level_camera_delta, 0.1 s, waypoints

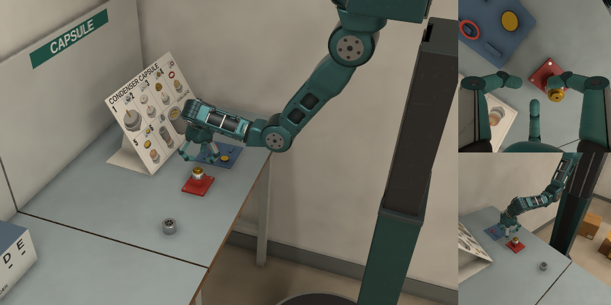R -92 981 1337, 1 100 4, -14 4 -99, 45, tips 0 -31 136, 27 16 137, -27 15 137. Base. Camera 1056, 0 58 81, 100 0 0

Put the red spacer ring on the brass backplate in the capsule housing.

R516507568504498500499t500501500i500500500m500500500 B500500500
